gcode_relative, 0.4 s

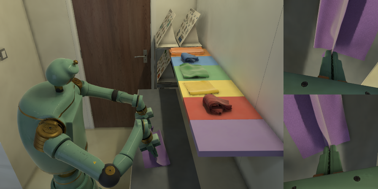R 555 -133 922, 35 1 -94, 94 1 35, 2. L 550 120 924, 35 0 -94, -94 -1 -35, 2. Base. Camera 451 -964 1767, 4 87 -49, 100 -7 -3

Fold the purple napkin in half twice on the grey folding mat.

T1 G91 G1 X-16.0 Y-4.9 Z-14.6 A0.1 B-9.4 C0.4 S2.9
T2 G91 G1 X-22.1 Y-4.4 Z-12.5 A0.3 B-9.1 C0.9 S2.9
